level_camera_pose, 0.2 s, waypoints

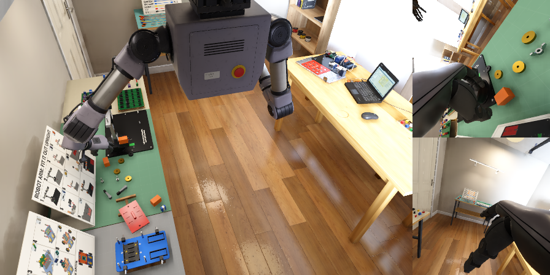R 171 701 1404, -37 86 35, -2 -38 92, 96, tips 15 -12 123, 26 105 124, 5 106 125, -16 106 122, -40 102 103. L -525 1045 995, -20 90 37, -88 0 -48, 50, tips 15 -14 124, 23 -79 125, 5 -79 125, -11 -40 66, -27 -38 59. Base. Camera 1947, 0 69 73, 100 0 0
R543675601463586535498462592096t500500500i500500500m500500500r500500500l500500500 L369761499480590537412500452050t500500500i500500500m500500500r500500500l500500500 B500500500

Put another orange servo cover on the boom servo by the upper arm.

L369767497480591537411500454050t500499500r500500499
